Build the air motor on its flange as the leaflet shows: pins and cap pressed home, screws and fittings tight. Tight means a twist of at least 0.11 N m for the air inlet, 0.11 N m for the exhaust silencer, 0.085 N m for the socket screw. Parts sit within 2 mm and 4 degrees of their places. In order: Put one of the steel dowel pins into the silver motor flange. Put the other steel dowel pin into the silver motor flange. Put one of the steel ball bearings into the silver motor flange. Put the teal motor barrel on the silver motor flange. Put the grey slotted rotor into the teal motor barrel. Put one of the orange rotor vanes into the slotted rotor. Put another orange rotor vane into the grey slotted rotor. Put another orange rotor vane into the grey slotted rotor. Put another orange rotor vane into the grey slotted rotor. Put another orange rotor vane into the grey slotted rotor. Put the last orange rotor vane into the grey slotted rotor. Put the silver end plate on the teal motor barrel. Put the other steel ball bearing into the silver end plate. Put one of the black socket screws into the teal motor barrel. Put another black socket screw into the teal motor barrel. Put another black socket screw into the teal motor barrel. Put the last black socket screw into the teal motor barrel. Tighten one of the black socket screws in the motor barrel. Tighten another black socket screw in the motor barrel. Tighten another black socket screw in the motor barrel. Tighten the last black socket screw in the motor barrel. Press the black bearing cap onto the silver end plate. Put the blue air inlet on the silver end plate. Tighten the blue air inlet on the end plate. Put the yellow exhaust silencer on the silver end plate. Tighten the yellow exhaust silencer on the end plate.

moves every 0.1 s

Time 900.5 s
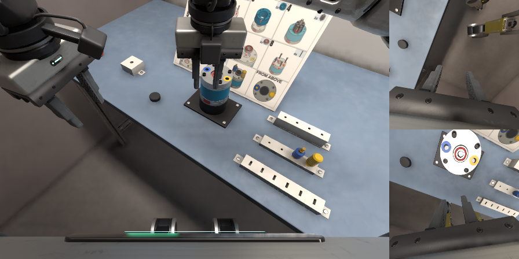C557 R507568321500600500600500500030e577526307 L451564300500600500464500407050e384515276 E500557

hold
hold
hold
hold
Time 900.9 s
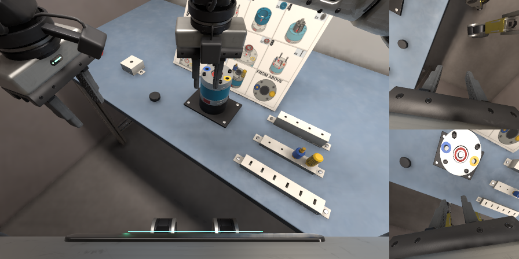C557 R507568322500600500600500499030e577526306 L451564300500600500464500407050e384515275 E500557

hold
hold
R504501498500499500500 L501502503
R508502496500497500500 L502504507500501500500
R515504493500493500500 L505508515500502500500
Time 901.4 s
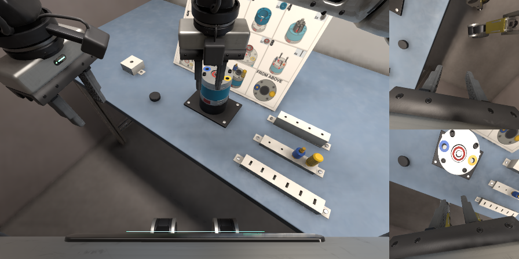C557 R509568321500600500600500502030e578526306 L452565302500600500463500407050e385515276 E500557

R523505491500490500505 L508513522500503500500
R531508488500487500500 L510519528500504500500
R536510486500485500500 L511522534500504500500
R538512486500484500500 L511524537501505500500
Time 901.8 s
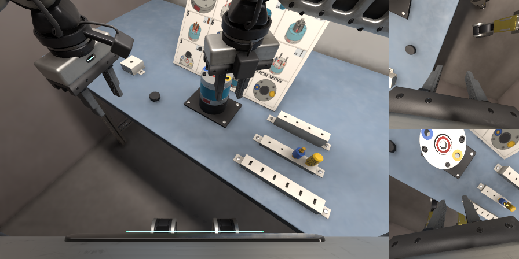C557 R522572316499600501598500520035e591529301 L456572314500600499458499409050e390518284 E500557

R538512487499483500500 L511525538501505500504
R538512486499483500500 L511525539501505500500e522508521
R539511485500483500500 L512525540501505500500
R540511483500483499500 L514523540501505500497
